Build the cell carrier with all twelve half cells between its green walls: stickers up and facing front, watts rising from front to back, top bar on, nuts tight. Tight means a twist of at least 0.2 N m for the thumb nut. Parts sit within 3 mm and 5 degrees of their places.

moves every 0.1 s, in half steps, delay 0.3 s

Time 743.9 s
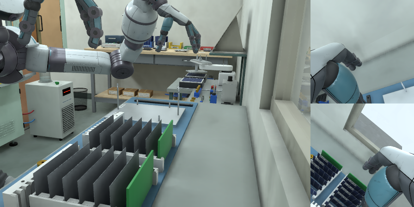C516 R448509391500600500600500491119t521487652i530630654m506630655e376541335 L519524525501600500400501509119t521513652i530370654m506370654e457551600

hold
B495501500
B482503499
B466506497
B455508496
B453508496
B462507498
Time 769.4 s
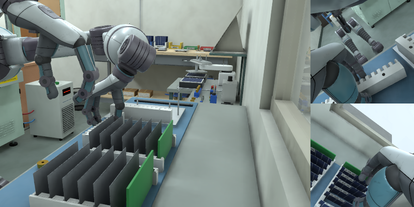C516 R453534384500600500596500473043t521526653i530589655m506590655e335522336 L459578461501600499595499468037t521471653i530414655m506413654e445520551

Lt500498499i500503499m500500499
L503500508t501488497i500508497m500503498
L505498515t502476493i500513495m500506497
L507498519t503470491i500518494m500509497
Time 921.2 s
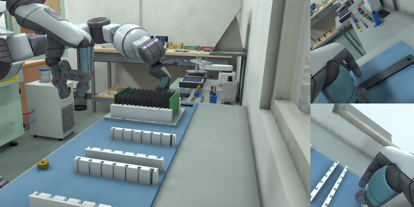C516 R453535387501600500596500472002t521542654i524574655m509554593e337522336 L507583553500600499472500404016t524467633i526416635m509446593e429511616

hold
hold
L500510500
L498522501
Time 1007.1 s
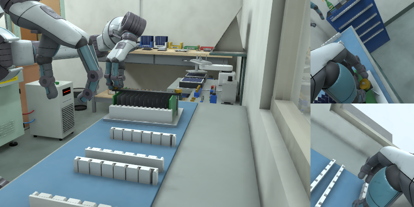C516 R453534384500600500596500473052t521522653i534594654m509594654e336523336 L461558516500600499532501595013t514460651i535418655m508434650e420533634

L500500500502438499500t502500501m500501501e462478543
L501498502500434500500m499505500
L497498503498462501500
L498502501
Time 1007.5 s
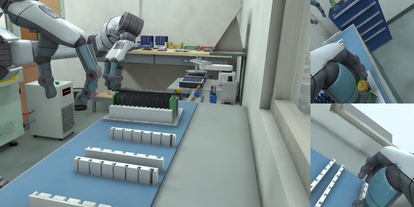C516 R453534384500600500596500473052t521522653i534594654m509594654e336523336 L460559516500600500522500597032t520467653i534417654m510412654e419533635

Lm500501500
hold
hold
hold
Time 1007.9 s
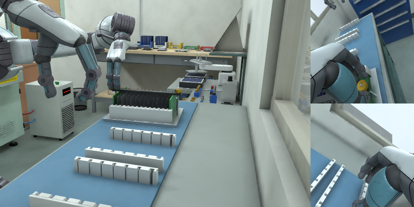C516 R453534384500600500596500473052t521522653i534594654m509594654e336523336 L460558516500600500498500600029t521467653i534417654m509417654e414530641

hold
hold
Lt500496500i500503500m500504500
Lt500495500i500504500m500505500
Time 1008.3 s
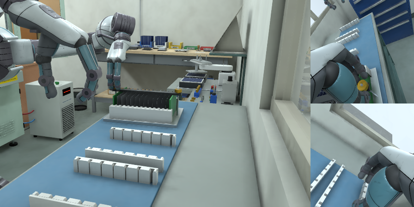C516 R453534384500600500596500473052t521522653i534594654m509594654e336523336 L460558516500600500498500600029t521467653i534417654m509417654e414530641

Li500505500m500505500
Lt500496500i500505500m500505500
Lt500501500i500505500m500505500
Lt501495499i499502499m500502499
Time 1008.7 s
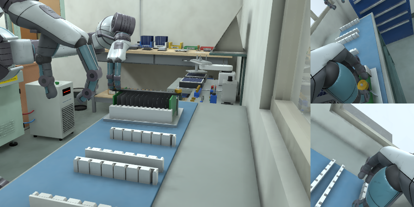C516 R453534384500600500596500473052t521522653i534594654m509594654e336523336 L460559516500600500498500600023t521464653i534420654m509420654e414530641

Lt502484496i498506498m500506497
Lt503474492i498510497m499510495
Lt503473491i498511496m499512495
Lt502476492i499512496
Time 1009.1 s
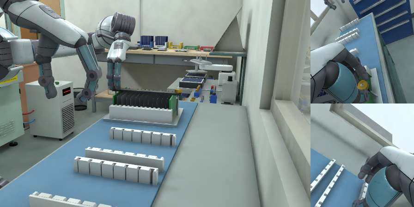C516 R453534384500600500596500473052t521522653i534594654m509594654e336523336 L460559516500600500498500600019t521463653i534424654m509424655e414530641

Lt503474491i498513496m499514494
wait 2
L502500499500522500500
L502500499500546500500e526510472
L502500499502560499500
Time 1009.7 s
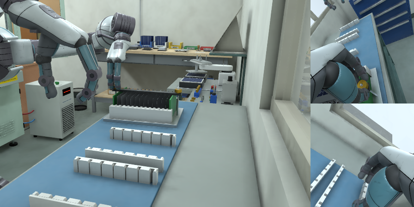C516 R453534384500600500596500473052t521522653i534594654m509594654e336523336 L460559516500600499498501600017t521461653i534424654m509423655e414530641

L500500500502562499500
L499500498500556500500t498474491m500511495e534508458
L499498498501546502500
L498498501501528502500t493475491i498514495m501509496
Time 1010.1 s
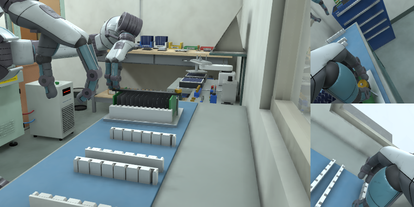C516 R453534384500600500596500473052t521522653i534594654m509594654e336523336 L460559516500600499528500596015t526460653i534424655m508426654e418532637

hold
L494500502502504499500
Lt493475491i497516495m500508497
hold
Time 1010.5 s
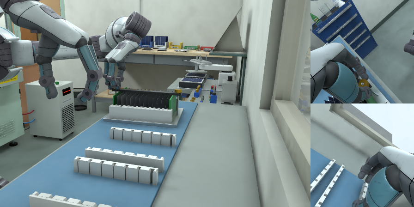C516 R453534384500600500596500473052t521522653i534594654m509594654e336523336 L461559516500600499552501586014t527459653i534422655m508427653e424534630

L494498502500510500500
L496500501500526500500t493475490
L496500501500530500500
hold
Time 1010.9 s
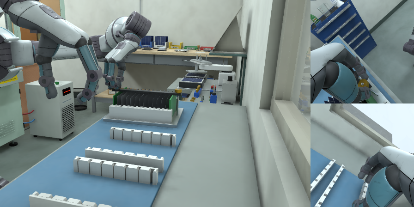C516 R453534384500600500596500473052t521522653i534594654m509594654e336523336 L461559516500600500552500585015t525460653i533422655m508427654e424533629

Lt492475490i498517494m501507496
hold
hold
Lt496482494i499512496m500506497
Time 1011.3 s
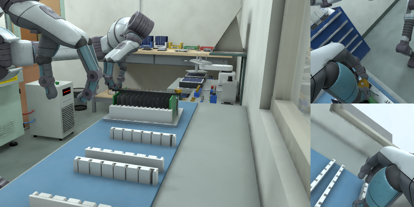C516 R453534383500600500596500473052t521522653i534594654m509594654e336523336 L461559516500600499563501578015t525460653i533421655m508427654e426535626

Lt498493498i500504499m500503499
Lt501500500i500499500m500501500
Lt500501500i499499500m499500500
Li499499500m500499500
Lt499500500i499499500
Lt499502500i500497500m500497500
L498500501t498507500i500494500m500492500
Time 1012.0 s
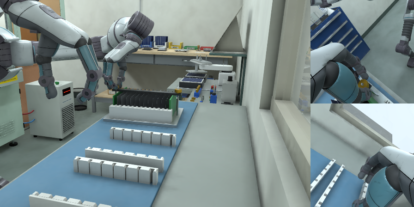C516 R453534384500600500596500473052t521522653i534594654m509594654e336523336 L460559516500600499563500577019t526462653i534420655m508425654e426535626

Lt497507500i500496500m501490500
Lt497504500m501493500
Li500501499m501498500
Lm500501500
hold
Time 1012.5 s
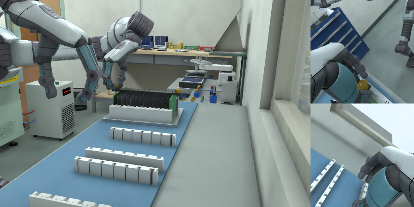C516 R453534384500600500596500473052t521522653i534594654m509594654e336523336 L460559516500600499564500577031t524468653i533415655m508417654e426535626

Lt499499500
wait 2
L502482499t500504500i500496500m500496500
L506466498t500508500i500492500m500493500e502480495
L521460495500490500500t500509500i500491500m500491500
L537470491500476500500
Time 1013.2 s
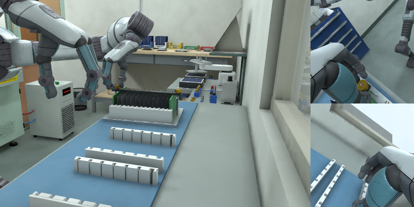C516 R453534384500600500596500473052t521522653i534594654m509594654e336523336 L460559516500600499564500577032t521468653i533416654m509415654e426534626

L549482489500454500500
L555490487500436500500e486482520
L561496487500426500500t500501500e483476523
L567498485499424498500
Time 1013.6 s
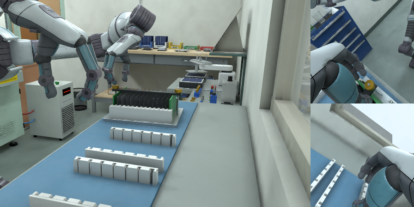C516 R453534384500600500596500473052t521522653i534594654m509594654e336523336 L464552515500600499558500581050t521477653i533407654m509407654e427531624

L572500483499424498500
L576502481499424498500e492474507
L577502483499424498500
L577500483499424496500
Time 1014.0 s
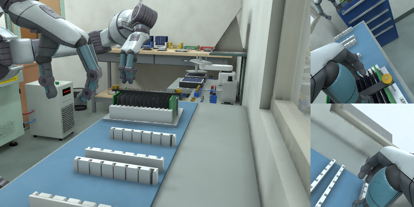C516 R453534384500600500596500473052t521522653i534594654m509594654e336523336 L476551513499600500515500599052t521478653i533406654m509406654e425527627

L575500484501424496500
L574500482501424496500e508460476
L574500482501422496500e511458471
L574500482501422496500e517458458
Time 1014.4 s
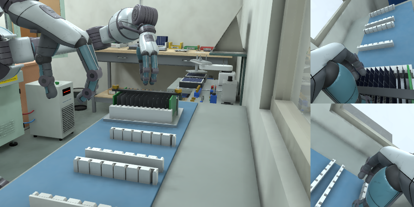C516 R453534384500600500596500473052t521522653i534594654m509594654e336523336 L491551509498600500464499593052t521478653i533406654m509406654e425521626

L568502482501424496500e521462450
L560506485501428496500e523468445
L553512488501442496500e521476450
L545520490501458497500
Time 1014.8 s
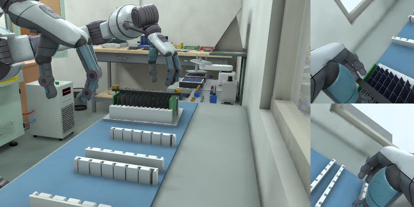C516 R453534384500600500596500473052t521522653i534594654m509594654e336523336 L504551506499600500426499567052t521478653i533406654m509406654e428514620

L531530493501476497500
L516538497
L506534498
L500520500
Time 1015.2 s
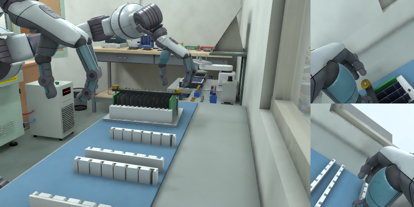C516 R453534384500600500596500473052t521522653i534594654m509594654e336523336 L517553503499600499403500526052t521478653i533406654m509406654e432509610

L500510500
hold
hold
hold
